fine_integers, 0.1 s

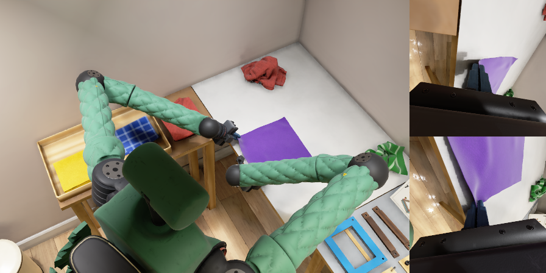R 602 24 23, 61 -23 -76, 71 -27 66, 2. L 701 252 26, 61 -23 -75, 71 -26 66, 2. Base. Camera -187 -426 1620, 41 40 -82, 67 -74 -4
60199,2406,2280,20568,14265,5344,189,70051,25245,2635,20543,14234,5313,181,0,0,0

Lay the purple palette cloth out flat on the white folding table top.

60206,2448,2249,20567,14263,5346,989,70059,25298,2676,20534,14228,5317,1581,-3,2,-2
